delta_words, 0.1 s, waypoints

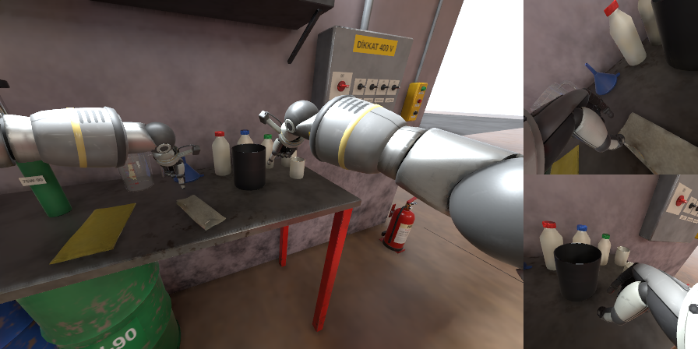R 33 180 530, -44 86 25, 36 -9 93, 15, tips 12 20 104, 13 59 105, 6 37 63, -9 34 56, -18 33 50. L -262 262 524, 5 100 6, 37 3 -93, 20, tips 12 -17 104, 13 -61 105, 5 -36 62, -8 -34 56, -18 -32 50. Head 24 24. Camera 1250, 0 41 91, 100 0 0

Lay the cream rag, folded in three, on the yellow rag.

R right 0 tipaway 0 close 1t500500500i500500500m500500500r500500500l500500500 L down 19 away 5 tipnear 2 ccw 10 tipleft 1 open 1t500500500i499500500m500500500r500500500l500500500 E495500
